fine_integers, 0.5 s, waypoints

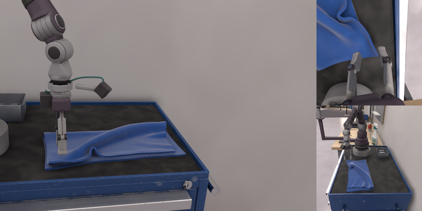R 200 -108 59, 2 0 -100, 7 -100 0, 32. Camera 191 -778 386, 28 90 -33, 96 -26 9
19966,-10788,5942,31370,1124,298,3155

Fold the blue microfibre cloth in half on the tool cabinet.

32239,-8698,9335,31134,925,4136,3153
